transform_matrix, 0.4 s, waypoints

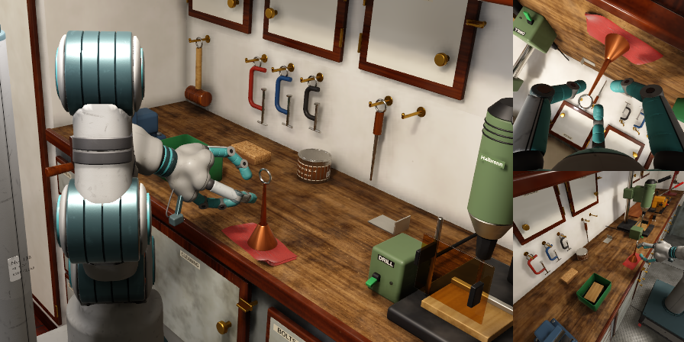R 192 -404 141, -24 -85 -47, 97 -25 -4, 51, tips 0 -36 179, 30 18 179, -31 18 179. Camera -756 428 758, 67 -62 -41, -66 -75 5
matrix: 0.082 0.968 -0.239 0.192 0.466 -0.249 -0.849 -0.404 -0.881 -0.042 -0.471 0.141; gripper: 0.051; thumb: 0.000 -0.036 0.179; index: 0.030 0.018 0.179; middle: -0.031 0.018 0.179

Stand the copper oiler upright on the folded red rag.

matrix: 0.081 0.967 -0.243 0.205 0.469 -0.252 -0.847 -0.357 -0.880 -0.045 -0.474 0.166; gripper: 0.052; index: 0.030 0.018 0.178; middle: -0.031 0.018 0.178
